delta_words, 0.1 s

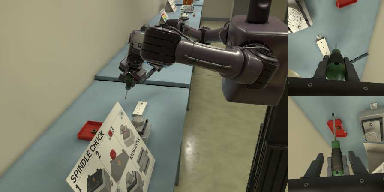R -25 471 1142, -68 70 -24, 69 49 -52, 55. L -66 487 1102, -18 82 55, -79 -45 41, 31. Base. Camera 741, 0 45 89, 100 0 0

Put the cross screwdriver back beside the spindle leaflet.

R down 1 tipaway 0 L right 0 tipaway 0 close 31 B500500500
